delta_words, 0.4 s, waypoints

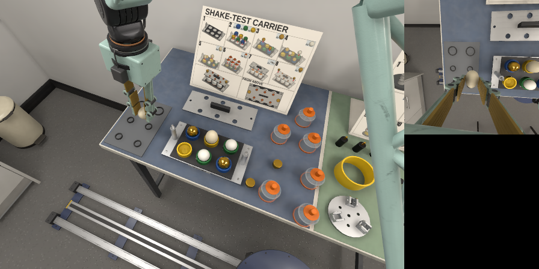R -194 558 426, -10 99 -6, 87 6 -48, 41. Base. Camera 680, 0 86 52, 100 0 0

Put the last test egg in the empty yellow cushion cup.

R right 56 up 4 near 51 tipnear 25 cw 3 tipleft 13 close 2 B500500500
